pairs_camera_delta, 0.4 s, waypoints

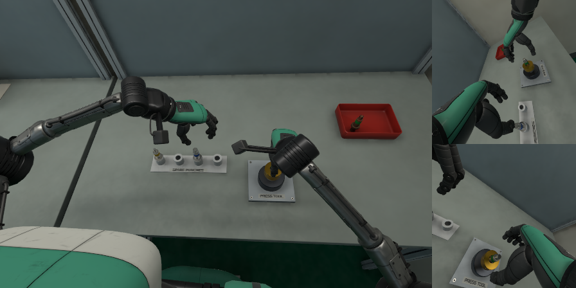R 159 37 646, 6 54 84, 20 -83 52, 77, tips 15 1 124, 21 92 126, 4 93 125, -13 93 121, -27 91 108. L -47 -18 655, 8 54 84, -92 37 -15, 47, tips 15 -16 124, 24 -77 125, 6 -78 125, -10 -40 66, -22 -39 59. Camera 725, -7 -54 -84

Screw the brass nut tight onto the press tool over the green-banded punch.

R: position x=+70 y=-17 z=-45 rotation rx=-0.2 ry=+0.0 rz=+0.1 grip=+13 thumb thumb_x=+0 thumb_y=-9 thumb_z=+0 index index_x=-1 index_y=+8 index_z=+0 middle middle_x=+0 middle_y=+8 middle_z=+0 ring ring_x=+0 ring_y=+8 ring_z=+0 little little_x=-1 little_y=+9 little_z=-4 | L: position x=+0 y=+0 z=+0 grip=+1 thumb thumb_x=+0 thumb_y=+0 thumb_z=+0 index index_x=+0 index_y=+0 index_z=+0 middle middle_x=+0 middle_y=+0 middle_z=+0 ring ring_x=+0 ring_y=+0 ring_z=-1 little little_x=+0 little_y=+0 little_z=+0
